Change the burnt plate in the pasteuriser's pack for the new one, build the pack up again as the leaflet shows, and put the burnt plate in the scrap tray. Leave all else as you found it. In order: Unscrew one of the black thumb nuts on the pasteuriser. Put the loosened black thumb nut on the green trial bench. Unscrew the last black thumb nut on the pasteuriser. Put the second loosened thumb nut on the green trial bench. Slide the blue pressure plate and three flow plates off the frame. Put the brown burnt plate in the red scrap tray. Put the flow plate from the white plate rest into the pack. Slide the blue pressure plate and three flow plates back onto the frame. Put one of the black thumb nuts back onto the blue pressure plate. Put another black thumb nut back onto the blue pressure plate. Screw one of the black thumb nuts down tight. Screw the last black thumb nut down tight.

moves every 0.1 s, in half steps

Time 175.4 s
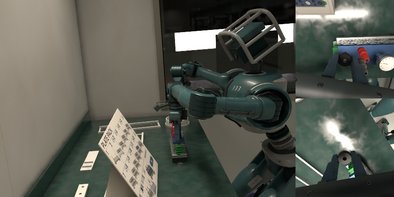C512 R533606647500600500588500452029e563559716 L524614581500600501537500593029e539560507

L501500503498610499500
L501500503498610499500
L501500503500610500500
L501500503500612500500
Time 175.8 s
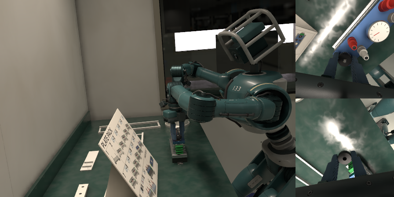C512 R533605647500600500588500452029e563559716 L524614581500600500594500535029e538563507

L501500503500612500500e497508501
L502500501500610500500
L502498501500610500500
L502498501500612500500
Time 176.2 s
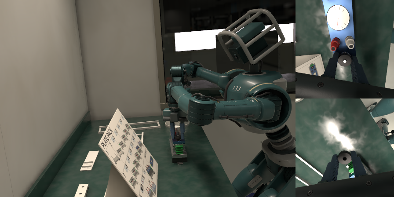C512 R533606647500600500588500452029e563559716 L524614580500600500589500454029e538565507

L502498501500610500500
L502498501500610500500e497506501
L501498503500610500500
L501498503500612500500
